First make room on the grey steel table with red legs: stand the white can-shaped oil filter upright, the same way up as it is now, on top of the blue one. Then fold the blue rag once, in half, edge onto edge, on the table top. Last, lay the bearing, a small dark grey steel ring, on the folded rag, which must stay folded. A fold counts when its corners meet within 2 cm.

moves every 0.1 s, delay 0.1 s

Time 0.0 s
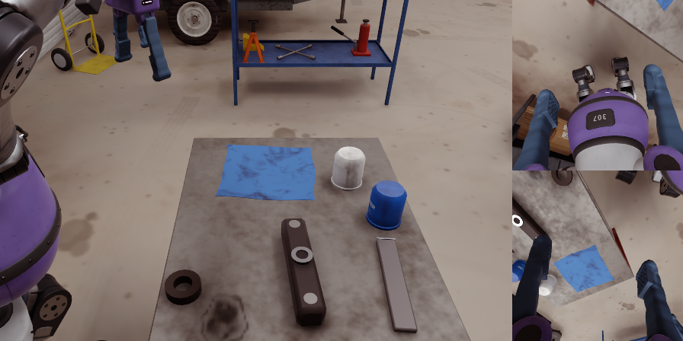C536 R450571419500600500429500571100e433534343 L428582490500600500571500429100e354541517

hold
R501500500
R504499499501501500500
R510498497504502499500
R517496495506503498500
R524495493508505498500
R530495491510507498500
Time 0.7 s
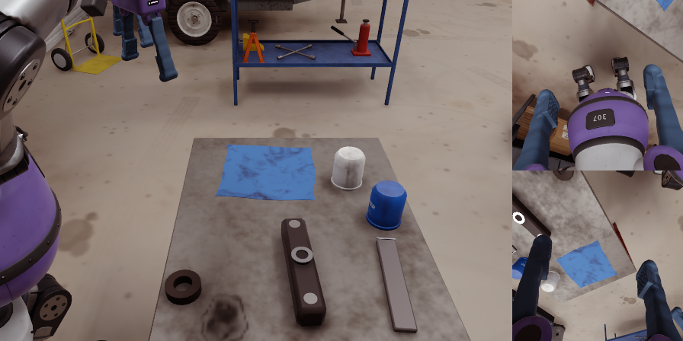C536 R456570417502600507432496573100e435539339 L428582490500600500571500429100e354541517

R536496488512508498500
R543497484513509497500
R548501482514510497500
R551506480514511498500
R555512479513512499500
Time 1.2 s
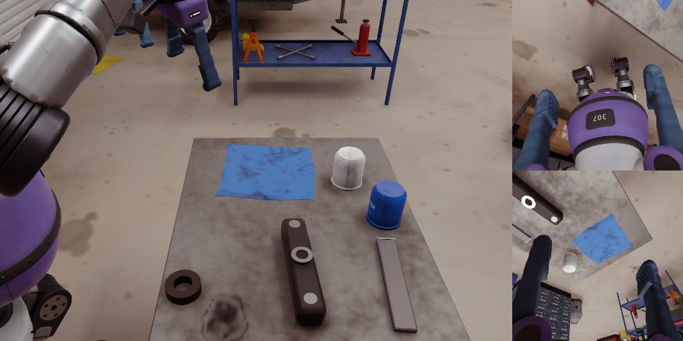C536 R475569410508596528443482580100e440552331 L428582490500600500571500429100e354541517

R558519479513513499500
R559527481513513500500
R558535485511512501500
R557543491509511501500
R555551500506511502500
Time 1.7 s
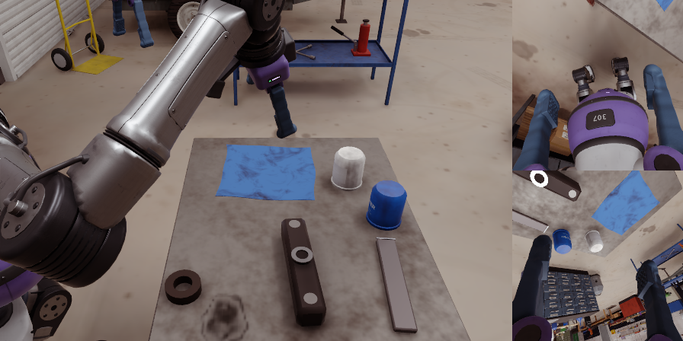C536 R510583399517586549464459584100e453585329 L428582490500600500571500429100e354541517

R552559509503511504500
R547565518500511504500
R542567531497510503500e522536536
R536565539494508502500e520531541
R528557547492505499500e520525546
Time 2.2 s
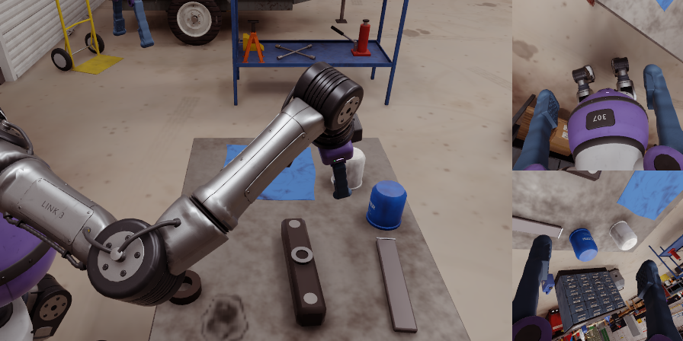C536 R534613406519585549482454587100e463603342 L428582490500600500571500429100e354541517

R522549553490503497500e518518549
R517538555489502495500e515512550
R513527555488500492500e512506549
R510517553488499490500e510500547
R507508550489498490500e507496544
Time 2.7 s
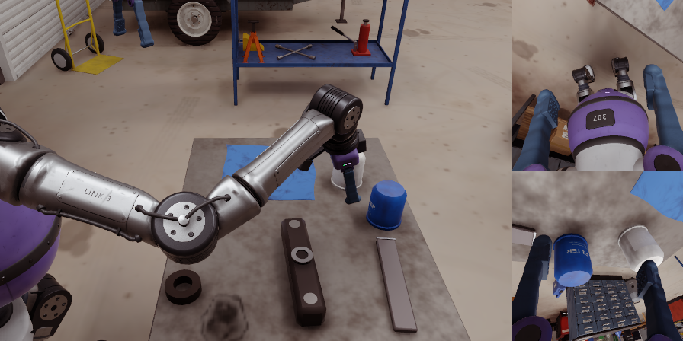C536 R546639437527592529483475595100e473612374 L428582490500600500571500429100e354541516

R506501545490497489500e504494539
R505496540492498489500
R503493534493498490500
R502492527494498491500
R502492520496498492500
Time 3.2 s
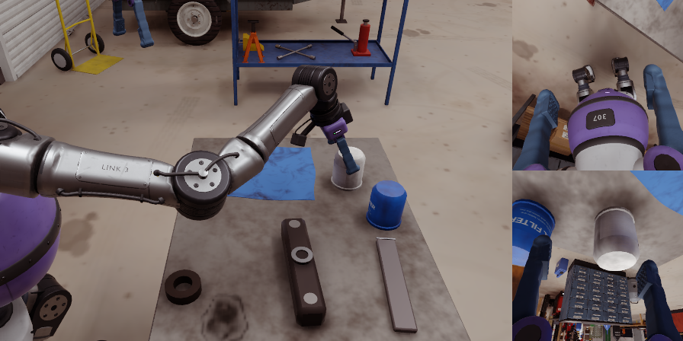C536 R549638460543589515475495597100e475609393 L428582490500600500571500429100e354541516

R502494513498499495500
R500497507499500497500
hold
hold
hold
